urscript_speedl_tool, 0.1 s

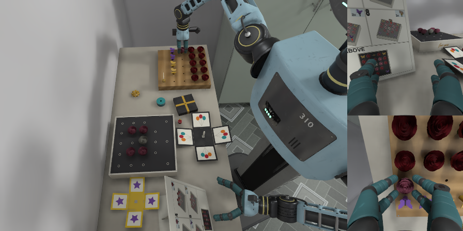R 42 817 951, 0 100 -1, 5 -1 -100, 27, tips 19 -22 131, 19 22 131, -19 22 131, -19 -22 131. L 162 826 154, -95 26 19, 20 0 98, 112, tips 19 66 131, 19 -66 131, -19 -66 131, -19 66 131. Base. Camera 1642, 0 85 53, 100 1 0

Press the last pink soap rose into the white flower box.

speedl(in_tool([0.002, -0.001, 0.012, 0.00, 0.00, 0.00]), a=5) # right
rq_move(193) # right
set_thumb([0.000, 0.000, 0.000]) # right
set_index([0.000, 0.000, 0.000]) # right
set_middle([0.000, 0.000, 0.000]) # right
set_ring([0.000, 0.000, 0.000]) # right
speedl(in_tool([0.000, 0.000, 0.000, 0.00, 0.00, 0.00]), a=5) # left
rq_move(0) # left
set_thumb([0.000, 0.000, 0.000]) # left
set_index([0.000, 0.000, 0.000]) # left
set_middle([0.000, 0.000, 0.000]) # left
set_ring([0.000, 0.000, 0.000]) # left
set_base([0.000, 0.000, 0.00])
